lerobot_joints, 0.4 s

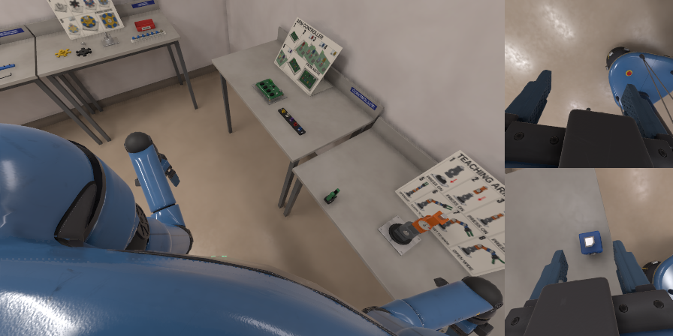R joints 55 7 84 -32 -85 80, 222 -627 855, -37 -38 -85, -71 70 0, 62. L joints 46 6 109 0 -115 -46, 345 489 954, 0 0 -100, 0 -100 0, 94. Torso joints 770. Base. Camera 94 24 1681, 49 18 -85, 34 -94 0
{"right_j1.pos": 55.4, "right_j2.pos": 6.7, "right_j3.pos": 84.0, "right_j4.pos": -31.7, "right_j5.pos": -84.9, "right_j6.pos": 80.2, "right_grip.pos": 66, "left_j1.pos": 45.9, "left_j2.pos": 6.4, "left_j3.pos": 108.5, "left_j4.pos": 0.0, "left_j5.pos": -114.9, "left_j6.pos": -45.9, "left_grip.pos": 100, "t1.pos": 770.0, "forward.pos": 0.0, "left.pos": 0.0, "turn_left.pos": 0.0}

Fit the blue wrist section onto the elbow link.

{"right_j1.pos": 58.6, "right_j2.pos": 8.2, "right_j3.pos": 75.1, "right_j4.pos": -32.0, "right_j5.pos": -77.0, "right_j6.pos": 81.4, "right_grip.pos": 66, "left_j1.pos": 45.9, "left_j2.pos": 6.3, "left_j3.pos": 108.5, "left_j4.pos": 0.0, "left_j5.pos": -114.9, "left_j6.pos": -45.9, "left_grip.pos": 100, "t1.pos": 770.0, "forward.pos": 0.0, "left.pos": 0.0, "turn_left.pos": 0.0}
